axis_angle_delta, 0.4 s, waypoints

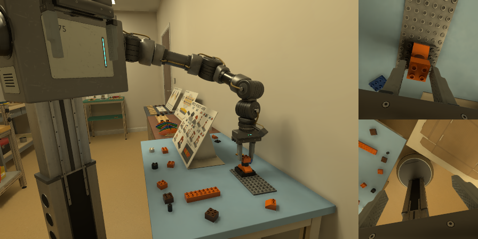R 363 -132 487, 0 0 -100, 0 -100 0, 110. L 555 410 84, 0 1 -100, -71 -70 0, 41. Camera 739 -378 439, -53 81 -23, 84 54 -3

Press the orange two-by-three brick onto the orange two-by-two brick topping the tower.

right position: 0.0 0.0 0.0
left position: -0.1 0.0 1.7; rotation: -0.04 0.99 0.09 0.2; gripper: 4.4
